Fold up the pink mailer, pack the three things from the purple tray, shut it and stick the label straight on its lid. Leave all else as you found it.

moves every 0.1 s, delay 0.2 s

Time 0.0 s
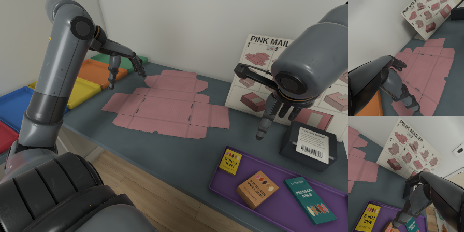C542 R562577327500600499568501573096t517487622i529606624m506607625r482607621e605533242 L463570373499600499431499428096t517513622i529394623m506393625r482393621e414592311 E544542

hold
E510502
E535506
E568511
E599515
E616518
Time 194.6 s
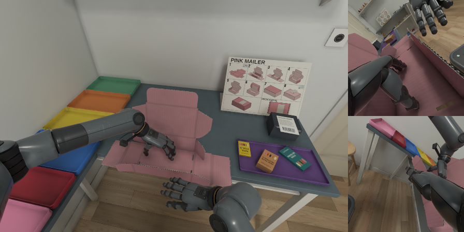C541 R515653304494600505416492554029t558603574i533643597m506653602r478644597e573628213 L485653360501600501401501512096t518509622i529395624m506393625r482393621e406582301 E509541

hold
Lt498499500
Lm500506501
hold
R500501503
hold
Lt499499500m500506502
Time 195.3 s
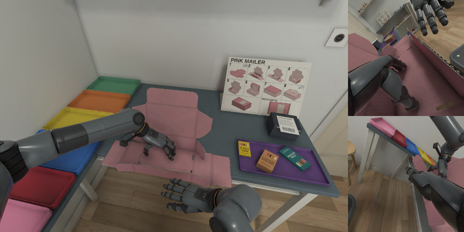C541 R515654304494600505416492554029t558603574i533643597m506653602r478644597e573628213 L485653360501600501401501512096t517509622i529395624m506393624r482393621e406582301 E509541

R500501501
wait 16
Lm500507503
hold
hold
hold
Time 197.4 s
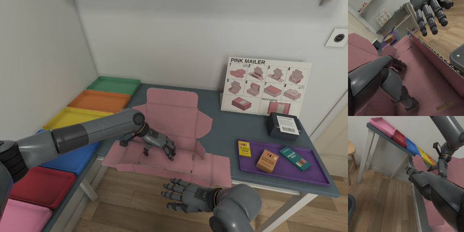C541 R515654304494600505416492554029t558603574i533643597m506653602r478644597e573628213 L485653360501600501401501512096t517509622i529395624m506393625r482393621e406582301 E509541

hold
Lt500499500
Lm500506501
hold
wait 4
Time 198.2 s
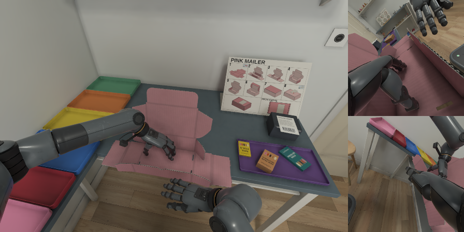C541 R515654304494600505416492554029t558603574i533643597m506653602r478644597e573628213 L485653360501600501401501512096t517509622i529395624m506393625r482393621e406582301 E509541

hold
hold
Lt501500501
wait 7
Lt500499500
hold
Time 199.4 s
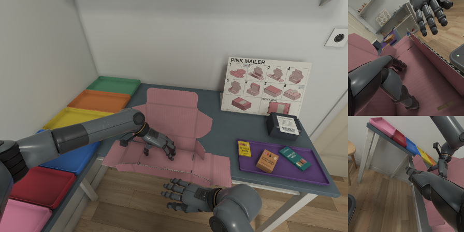C541 R515654304494600505416492554029t558603574i533643597m506653602r478644597e573628213 L485653360501600501401501512096t517508622i529395624m506393625r482393621e407582301 E509541

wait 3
Lm500505502
R501499502
R507491505500496501500
R513483509501492502500e510500514
R517482511501490502500e512500518 Lt501500500m500506501
R520484513500491502500e513499520
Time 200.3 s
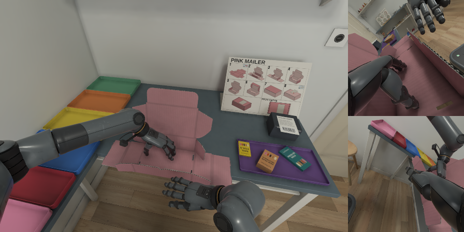C541 R518650306492600505413491549029t558603574i533643597m506653602r478644597e576628216 L485653360501600501401501512096t517508622i529395624m506393625r482393621e407582301 E509541

R522486515499494500500
R524487517499497499500
R527489522499498498500 Lt501500500
R529491526499499498500
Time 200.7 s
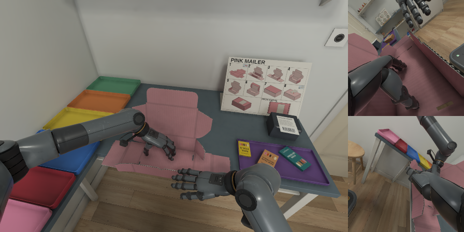C541 R528643311491599505409490540029t558603574i533643597m506653602r478644597e581627225 L485653360501600501401501513096t518508622i529395624m506393624r482393621e406582301 E509541

R531494525498501497500
R532497521497504496500
R532499518497507495500e507496513
R531500517497508494500e506497511 Lm500505502
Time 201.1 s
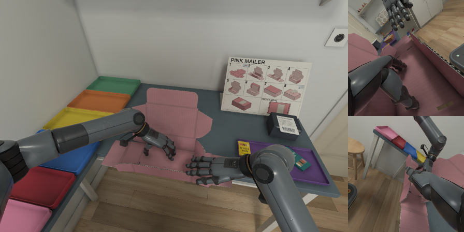C541 R541640321495600502409495541029t558603574i533643597m506653602r478644597e586625235 L485653360501600501401501513096t518508622i529395624m506393624r482393621e406582301 E509541

R527500517497508494500e506496513
R521502519497508494500
R514506520497509493500
R508511519496509494500
